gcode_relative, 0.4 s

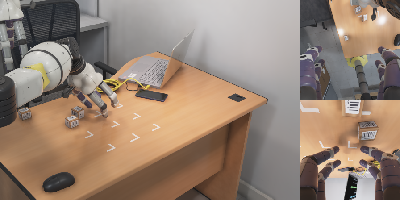R 967 205 50, 47 18 -86, -36 93 0, 77, tips 29 -51 235, 29 51 234, -29 51 234, -29 -50 234. L 626 254 303, 0 0 -100, 8 -100 0, 202, tips 29 117 235, 29 -117 234, -29 -117 234, -29 117 234. Camera 459 -1261 901, 40 79 -47, 90 -43 4

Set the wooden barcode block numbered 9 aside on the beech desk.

T1 G91 G1 X-13.3 Y3.7 Z38.2 A-1.0 B2.8 C3.8 S76.8
